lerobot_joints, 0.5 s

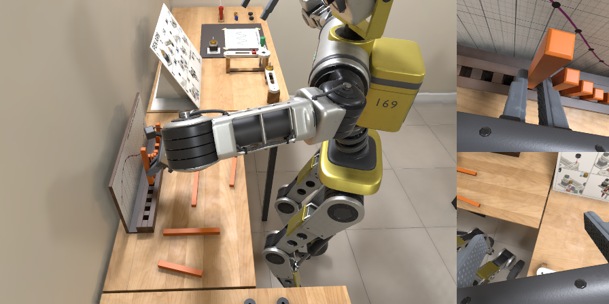R joints 42 64 10 128 -75 110 -172, 335 -279 377, 41 41 -82, 71 -70 1, 110. L joints 98 44 -128 115 -144 67 -67, 494 235 92, 61 21 -77, 32 -95 0, 13. Torso joints 436. Base. Camera 101 781 769, 21 -69 -69, -96 -29 0
{"right_j1.pos": 42.2, "right_j2.pos": 64.4, "right_j3.pos": 10.1, "right_j4.pos": 128.3, "right_j5.pos": -75.0, "right_j6.pos": 109.5, "right_j7.pos": -172.2, "right_grip.pos": 100, "left_j1.pos": 97.7, "left_j2.pos": 43.6, "left_j3.pos": -128.2, "left_j4.pos": 115.2, "left_j5.pos": -143.8, "left_j6.pos": 66.8, "left_j7.pos": -67.4, "left_grip.pos": 12, "t1.pos": 436.2, "forward.pos": 0.0, "left.pos": 0.0, "turn_left.pos": 0.0}

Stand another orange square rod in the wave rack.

{"right_j1.pos": 42.2, "right_j2.pos": 64.4, "right_j3.pos": 10.1, "right_j4.pos": 128.3, "right_j5.pos": -75.0, "right_j6.pos": 109.5, "right_j7.pos": -172.2, "right_grip.pos": 100, "left_j1.pos": 96.4, "left_j2.pos": 43.0, "left_j3.pos": -128.3, "left_j4.pos": 114.3, "left_j5.pos": -144.8, "left_j6.pos": 66.5, "left_j7.pos": -66.6, "left_grip.pos": 0, "t1.pos": 436.3, "forward.pos": 0.0, "left.pos": 0.0, "turn_left.pos": 0.0}
